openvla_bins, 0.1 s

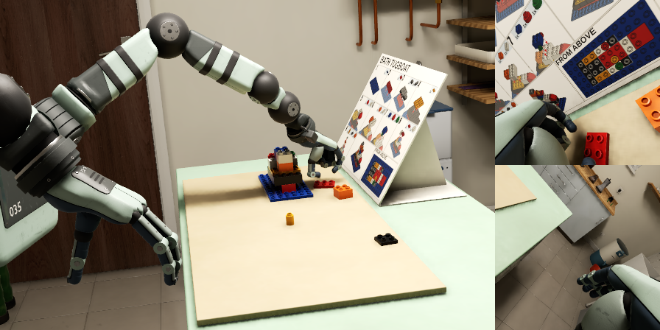R -126 107 688, 8 96 27, 100 -8 -3, 81, tips 13 -10 103, 18 89 104, 3 89 105, -11 90 102. L 180 26 1554, 9 96 26, -81 22 -54, 23, tips 13 -15 90, 13 -64 91, 5 -37 62, -8 -34 56. Base. Camera 490, -8 -96 -27

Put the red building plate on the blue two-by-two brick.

128 128 128 128 128 128 255 128 128 128 128 128 128 128 128 128 128 128 128 129 132 128 128 128 128 73 128 128 128 128 128 128 128 128 128 128 128 128 128 128 128
